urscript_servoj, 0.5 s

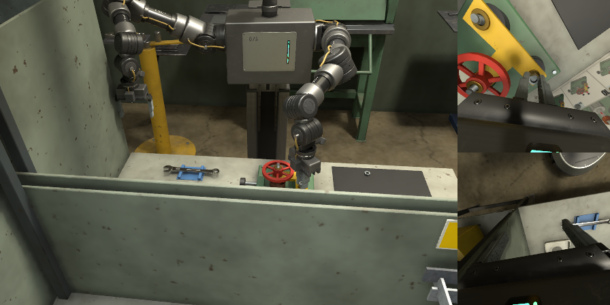R joints -14 120 4 121 -65 19 130, 362 -519 204, 0 0 -100, 0 100 0, 110. L joints 99 -2 -121 46 -73 28 83, 661 112 118, 0 0 -100, 84 55 0, 18. Torso joints 729. Camera 1691 -22 1019, -80 -8 -60, -7 100 -4
servoj([-0.2464, 2.0901, 0.0669, 2.1085, -1.1271, 0.3238, 2.2655]) # right
rq_move(0) # right
servoj([1.7351, -0.0350, -2.1114, 0.8089, -1.2744, 0.4919, 1.4517]) # left
rq_move(213) # left
set_torso([0.729])

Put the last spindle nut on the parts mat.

servoj([-0.2483, 2.0912, 0.0684, 2.1080, -1.1263, 0.3239, 2.2661]) # right
servoj([1.7437, -0.0390, -2.1238, 0.8067, -1.2716, 0.5083, 2.4083]) # left
rq_move(255) # left
